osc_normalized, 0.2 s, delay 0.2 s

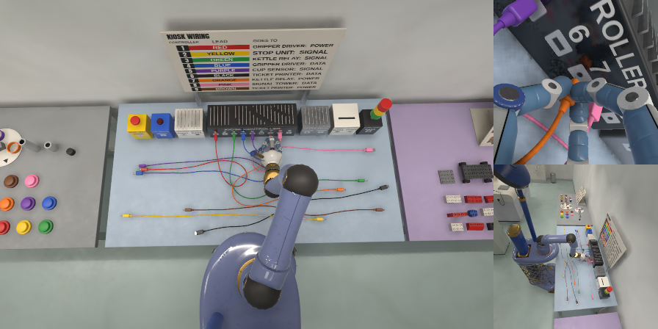R 619 -71 55, 92 -3 -39, 16 -88 44, 3, tips 0 -12 145, 3 1 141, -10 9 145. Base. Camera 189 39 1264, 26 0 -97, -3 -100 0

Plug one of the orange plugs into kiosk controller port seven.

[0.027, -0.001, -0.001, 0.000, 0.000, 0.000, 1.00, 0.000, 0.015, -0.005, -0.011, -0.010, -0.009, 0.014, -0.011, -0.011, 0.000, 0.000, 0.000]
